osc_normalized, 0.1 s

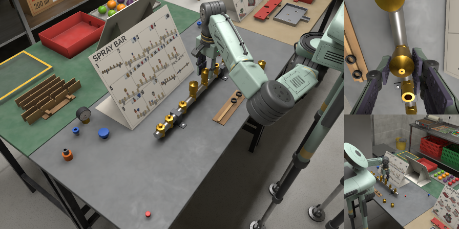R 553 146 108, 0 0 -100, 98 -17 0, 32. Base. Camera 177 935 830, 37 -55 -75, -83 -56 0

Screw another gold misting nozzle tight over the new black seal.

[0.000, 0.003, 0.000, 0.001, -0.005, -0.316, 0.62, 0.000, 0.000, 0.000]
